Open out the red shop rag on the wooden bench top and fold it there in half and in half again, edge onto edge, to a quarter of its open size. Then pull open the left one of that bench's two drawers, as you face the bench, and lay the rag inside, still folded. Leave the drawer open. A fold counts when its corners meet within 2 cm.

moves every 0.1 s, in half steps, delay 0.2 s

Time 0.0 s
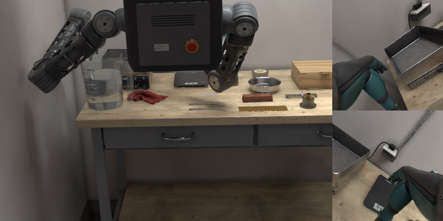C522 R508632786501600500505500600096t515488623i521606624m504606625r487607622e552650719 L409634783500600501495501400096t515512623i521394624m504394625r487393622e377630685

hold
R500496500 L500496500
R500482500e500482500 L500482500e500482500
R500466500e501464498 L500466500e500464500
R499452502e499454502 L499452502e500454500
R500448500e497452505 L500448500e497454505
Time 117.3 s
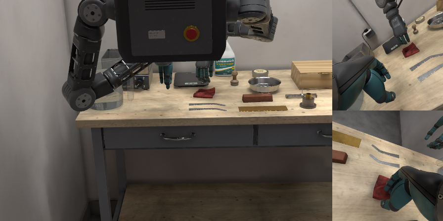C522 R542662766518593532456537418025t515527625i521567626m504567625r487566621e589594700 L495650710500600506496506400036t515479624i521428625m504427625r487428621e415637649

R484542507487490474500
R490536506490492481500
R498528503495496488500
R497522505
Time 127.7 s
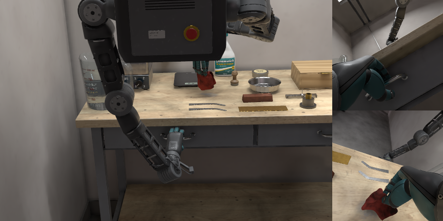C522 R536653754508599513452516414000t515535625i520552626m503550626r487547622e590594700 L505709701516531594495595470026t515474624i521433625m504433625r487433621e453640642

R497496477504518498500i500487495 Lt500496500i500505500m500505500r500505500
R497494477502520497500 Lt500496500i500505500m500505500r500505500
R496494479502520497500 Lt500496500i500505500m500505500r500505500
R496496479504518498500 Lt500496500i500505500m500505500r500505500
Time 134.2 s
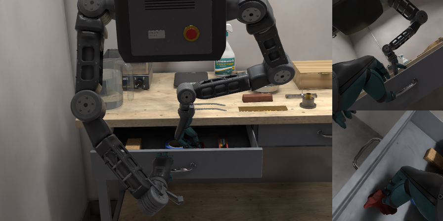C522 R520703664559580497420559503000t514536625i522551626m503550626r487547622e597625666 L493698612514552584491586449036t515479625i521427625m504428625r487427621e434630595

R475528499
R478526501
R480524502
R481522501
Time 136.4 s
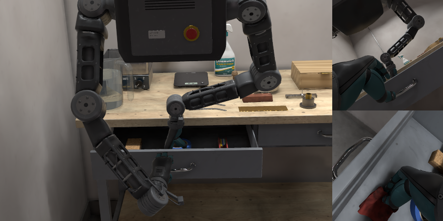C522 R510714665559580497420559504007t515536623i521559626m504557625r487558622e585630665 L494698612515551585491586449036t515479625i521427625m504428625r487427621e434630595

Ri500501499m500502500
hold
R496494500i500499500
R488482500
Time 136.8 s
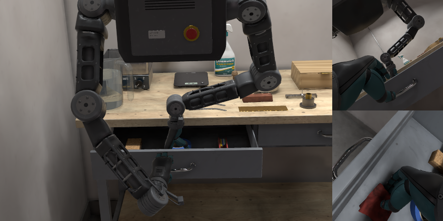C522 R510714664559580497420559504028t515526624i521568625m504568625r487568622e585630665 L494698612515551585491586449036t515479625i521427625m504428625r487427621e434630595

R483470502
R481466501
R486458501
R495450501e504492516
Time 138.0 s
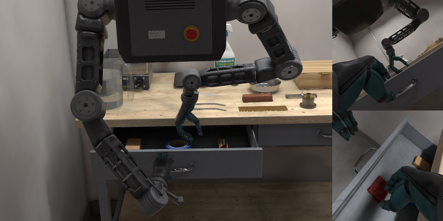C522 R522688665549587498413549504027t515526625i521567625m504567625r487568622e605621666 L494698612515551585491586449036t515479625i521427625m504428625r487427621e433630595

R584458503502500517500
R584460503502502517500
R564468500499502513500
R530484501499500506500
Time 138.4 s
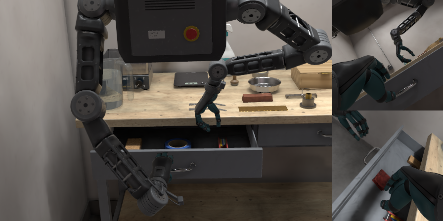C522 R540679665537593499407537504027t515526625i521567625m504567625r487568622e627604657 L494698613515551585491586449036t515479625i521427625m504428625r487427621e434630595

hold
R497502501
hold
hold
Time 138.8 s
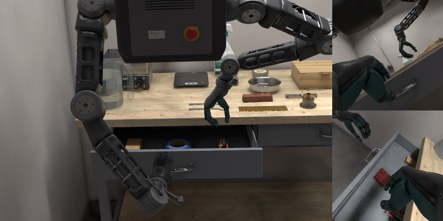C522 R545676665533594499406533504027t515526625i521567625m504567625r487568622e636594650 L493698613515551585491586449036t515479625i521427625m504428625r487427621e434630595

hold
R500502500
R501502498
hold
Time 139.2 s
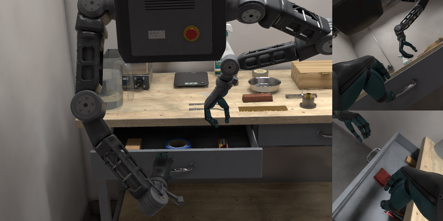C522 R545676665533594498406533504027t515526625i521567625m504567625r487568622e636594650 L493698613515551585491586449036t515479625i521427625m504428625r487427621e434630595

hold
hold
R490516506504514505500
R479532509506528510500
R473538510506534513500
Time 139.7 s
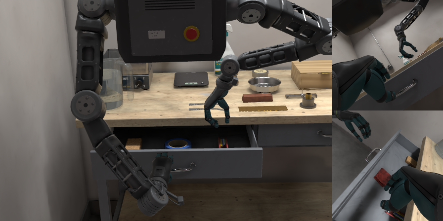C522 R545676665533594498406533504027t515526625i521567625m504567625r487568622e636594650 L494698612515551585491586449036t515479625i521427625m504428625r487427621e434630595

R473538510509536512500
R475538511509536512500
R473538510507534511500
R475538511507534511500e484532484
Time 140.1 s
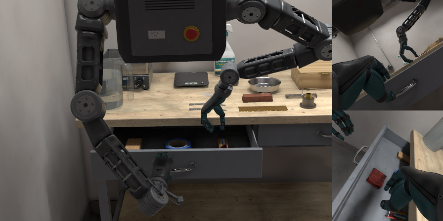C522 R540684667525597497407525528027t515526625i521567625m504567625r487568622e634599647 L494698613515551585491586449036t515479625i521427625m504428625r487427621e434630595

R474538508509534512500e482532480
R476540509509534512500
R474542508509534512500
R477546508508530509500
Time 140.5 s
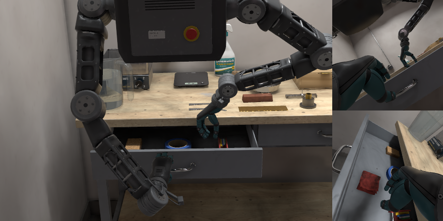C522 R534692670516599497416515552027t515526625i521567625m504567625r487568622e630606643 L494698613515551585491586449036t515479625i521427625m504428625r487427621e434630595

R480552507508524507500
R483558506507520504500
R484556504507518504500
R489534503
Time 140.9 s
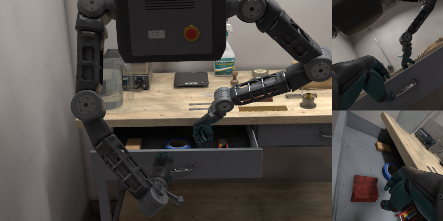C522 R529703672508600500429506570027t515526625i521567625m504567625r487568622e624615636 L494698612515551585491586449036t515479625i521427625m504428625r487427621e434630595

hold
hold
hold
hold
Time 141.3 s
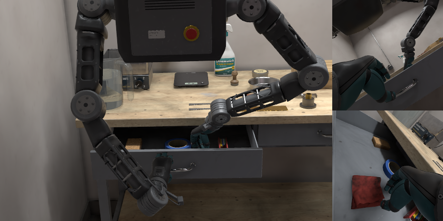C522 R527710672507600502435503576027t515526625i521567625m504567625r487568622e619620633 L493698612515551585491586449036t515479625i521427625m504428625r487427621e434630595

hold
hold
R499500502500502500500
hold
hold
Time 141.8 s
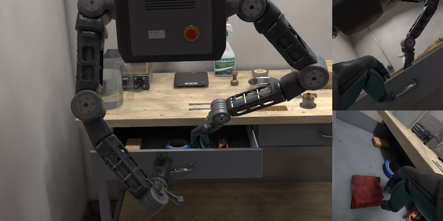C522 R527710672507600503435502576027t515526625i521567625m504567625r487568622e619620633 L494698613515551585491586449036t515479625i521427625m504428625r487427621e434630595

hold
R499512497502500501500
R499524497503498502500
R498526496
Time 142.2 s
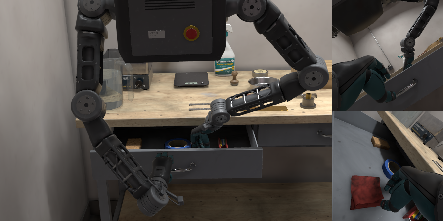C522 R527710673507600503435502576027t515526625i521567625m504567625r487568622e619620633 L494698613515551585491586449036t515479625i521427625m504428625r487427621e434630595

R498522499502500501500
R499520502
R500516500e495506504
R500508500e499502506
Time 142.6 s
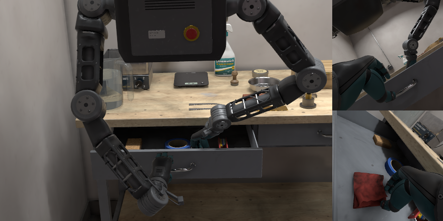C522 R526716672506600504435500576027t515526625i521567625m504567625r487568622e617622632 L494698613515551585491586449036t515479625i521427625m504428625r487427621e434630595

Rt500501500
R501504498500500500500
Ri500501501
hold
Rt500506500i500497501m500495500r500495500
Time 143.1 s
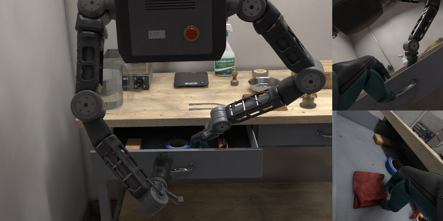C522 R526717672505600505435500576026t515526625i521566625m504567625r487568622e616623632 L494698613515551585491586449036t515479625i521427625m504428625r487427621e434630595

R502504497i500496500
R506504494i500495500m500495500r500495500
R507506492t500503499m500499500r500493500
R506504494t501511497i500493498m500497499r500494500
R506504494t502518494i500490497m500495498r500495500
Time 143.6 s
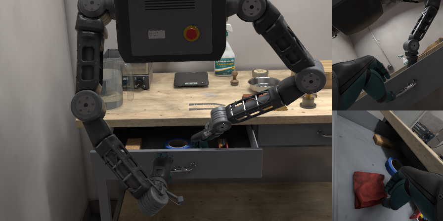C522 R526717672505600505435499576017t515531625i521563625m504563625r487563622e616623632 L493698613515551585491586449036t515479625i521427625m504428625r487427621e434630595

R506504494t502518494i500490497
Ri500493498m500496499r500498500
Rt501508497
Rt500505498i499495498m500499500r500498500
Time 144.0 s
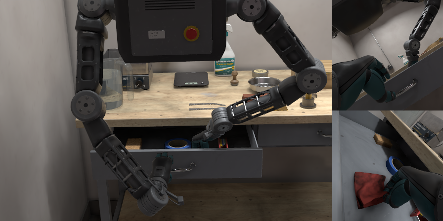C522 R527717671505600505435500576001t516542622i521557624m504558624r487557622e617622631 L494698613515551585491586449036t515479625i521427625m504428625r487427621e434630595

Rt500502500i499496500m500501501
R502500497t500500501i500497500
R501488498t500497501i500501500m500503501r500502500
R503476499t500491501i500506500m500507501r500508500
R502470501t500486502i500510501m500509501r500512500
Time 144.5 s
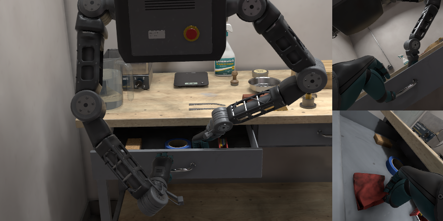C522 R528717671505600505435500576001t515541623i521556625m504558624r487555622e617622631 L493698613515551585491586449036t515479625i521427625m504428625r487427621e434630595

R500470500i500509501
R499468502t500492501r500506500
R502464501498498499500
R512452503494488499500
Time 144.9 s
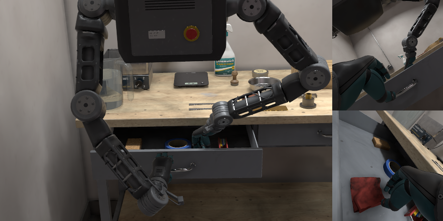C522 R528710671505600505435500576023t515528625i521566625m504566625r487566622e619620631 L494698613515551585491586449036t515479625i521427625m504428625r487427621e434630595

R523442504490476497500
R534440506489470496500
R538444506489470496500
R543450506490470494500
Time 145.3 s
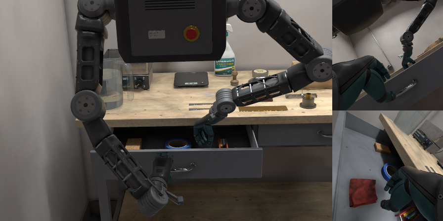C522 R531699671507600501426505568026t515526625i521567625m504567626r487568622e625614635 L494698613515551585491586449036t515479625i521427625m504428625r487427621e434630595

R547452507491468492500
R550452506491468492500
R545456506491472495500
R529474503495482497500
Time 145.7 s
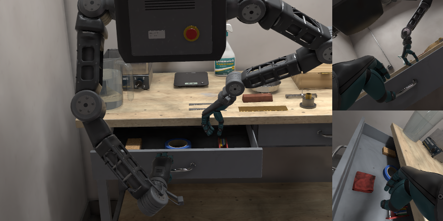C522 R541688672512599496413513548026t515526625i521567625m504567626r487568622e634600642 L494698613515551585491586449036t515479625i521427625m504428625r487427621e434630595

R509492501
hold
hold
hold
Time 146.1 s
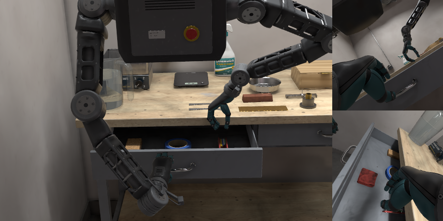C522 R546683673515599494409516538026t515526625i521567625m504567626r487568622e638591644 L493698612515551585491586449036t515479625i521427625m504428625r487427621e434630595

hold
hold
hold
hold
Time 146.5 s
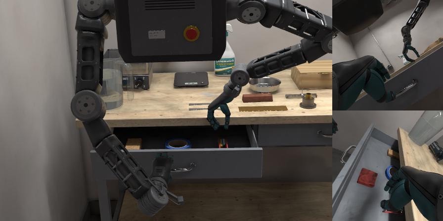C522 R546683673515599494409516538026t515526625i521567625m504567626r487568622e638591644 L493698612515551585491586449036t515479625i521427625m504428625r487427621e434630595

hold
hold
hold
hold
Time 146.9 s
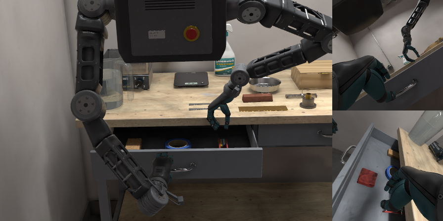C522 R546683673515599494409516538026t515526625i521567625m504567626r487568622e638591644 L494698612515551585491586449036t515479625i521427625m504428625r487427621e434630595

hold
hold
hold
hold
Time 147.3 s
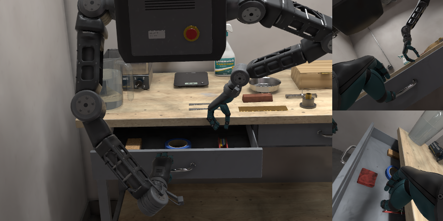C522 R546683673515599494409516538026t515526625i521567625m504567626r487568622e638591644 L494698612515551585491586449036t515479625i521427625m504428625r487427621e434630595

done
